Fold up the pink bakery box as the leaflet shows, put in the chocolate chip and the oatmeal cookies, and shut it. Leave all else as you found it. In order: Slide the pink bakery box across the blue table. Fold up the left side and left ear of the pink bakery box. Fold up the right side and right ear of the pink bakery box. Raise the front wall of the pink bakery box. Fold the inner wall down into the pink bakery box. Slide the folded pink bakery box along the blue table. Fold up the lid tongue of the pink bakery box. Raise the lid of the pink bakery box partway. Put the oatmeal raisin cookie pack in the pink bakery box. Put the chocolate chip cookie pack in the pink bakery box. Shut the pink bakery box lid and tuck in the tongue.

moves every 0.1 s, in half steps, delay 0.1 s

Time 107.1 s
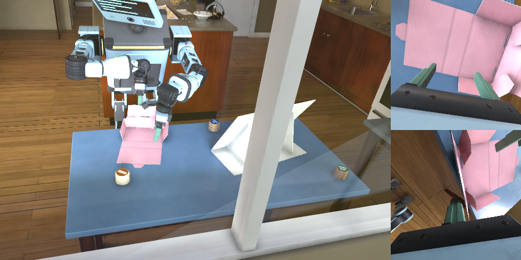C532 R447704614501591458504458409000e378647601 L472706565479598499492500600090e515660636

L506500509503472497500
L506500509503472497500
L506500507503470497497e514496505
L506502507503470497500
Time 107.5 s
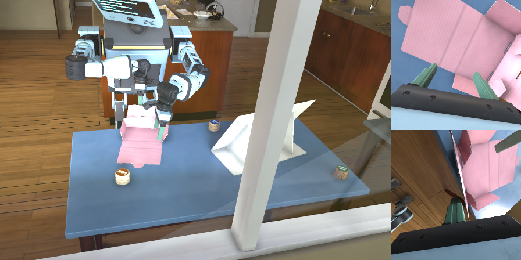C532 R447704614501591458504458409000e378647601 L473706567482598497474498597086e518661637

L506500507503468497500
L506502509503468497500
L506500509503468497495
L506500507505468497500
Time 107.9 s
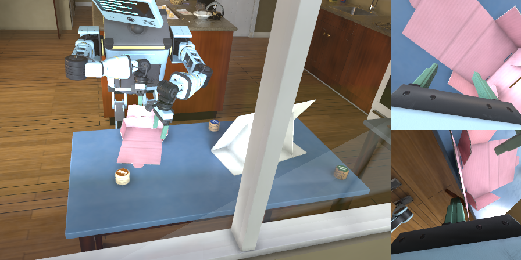C532 R447704614501591458504458409000e378647601 L475706569485599496450497587083e521661638

L506500507505466497500
L506500507503466497500
L506500507503468497496
L506500507503468497500
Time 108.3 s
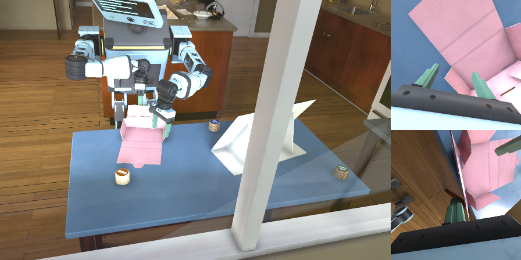C532 R447704614501591458504458409000e378647601 L476706570489599495430496571078e522661638

L505502505503466497500
L503502505503466497500
L502500506505468497496e500492500
L502500508505468497500
